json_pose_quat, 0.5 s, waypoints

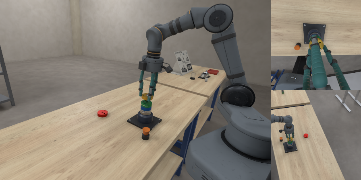R 495 86 1019, 5 1 -100, 93 -36 4, 56. Base. Camera -79 516 1323, 79 -49 -36, -50 -86 7
{"arm": {"position": [0.495, 0.086, 1.019], "rotation": [0.009, 0.825, 0.564, 0.023], "gripper": 0.056}, "base": [0.000, 0.000, 0.000]}

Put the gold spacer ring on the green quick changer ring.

{"arm": {"position": [0.496, 0.086, 0.996], "rotation": [0.000, 0.826, 0.564, 0.007], "gripper": 0.047}}
